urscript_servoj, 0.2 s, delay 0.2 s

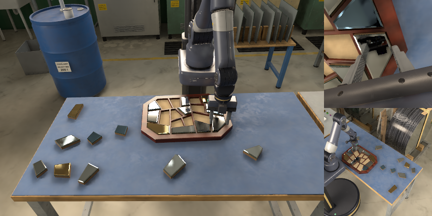R joints -8 45 104 0 31 14, 438 55 35, 0 0 -100, 10 100 0, 57. Torso joints 530. Base. Camera 1195 -135 722, -78 -5 -63, -3 100 -5
servoj([-0.1447, 0.7891, 1.8197, -0.0050, 0.5371, 0.2455])
rq_move(123)
set_torso([0.530])
set_base([0.000, 0.000, 0.0000])

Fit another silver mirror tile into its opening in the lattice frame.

servoj([-0.1450, 0.7897, 1.8184, -0.0060, 0.5386, 0.2467])
rq_move(89)
set_base([0.000, 0.000, -0.0002])
